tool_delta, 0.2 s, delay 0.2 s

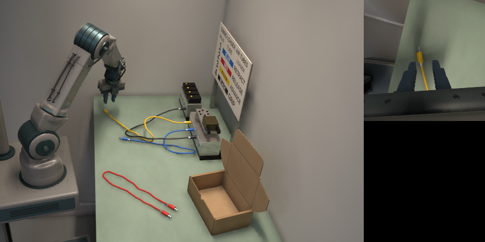R -235 974 1562, -14 96 22, 85 0 53, 28. Base. Camera 1913, 6 56 83, 99 -10 0

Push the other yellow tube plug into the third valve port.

R501492521502500492500 B500500500
